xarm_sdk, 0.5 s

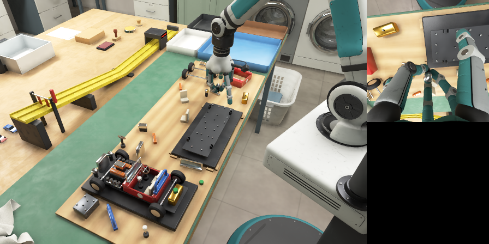R 529 1 107, 0 2 -100, 59 81 1, 6, tips 0 -12 146, 90 -30 145, 6 9 146, -6 8 146, -90 -30 145. Base. Camera -86 715 730, 57 -50 -65, -66 -75 0
arm.set_servo_cartesian([529.0, 0.7, 107.1, 179.2, -0.7, 143.9])
arm.set_gripper_position(33)
arm.move_thumb(0.0, -11.9, 146.1)
arm.move_index(89.9, -29.5, 145.2)
arm.move_middle(6.4, 8.7, 146.4)
arm.move_ring(-6.1, 8.5, 146.2)
arm.move_little(-89.9, -29.6, 145.2)
base.move(0.0, 0.0, 0.0)

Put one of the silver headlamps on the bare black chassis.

arm.set_servo_cartesian([522.4, 23.3, 107.7, 179.1, -4.2, 95.4])
arm.set_gripper_position(0)
arm.move_thumb(0.0, 3.0, 137.2)
arm.move_index(89.8, -29.5, 145.3)
arm.move_middle(-2.7, -3.1, 137.5)
arm.move_ring(1.9, -3.2, 137.4)
arm.move_little(-89.7, -29.6, 145.3)
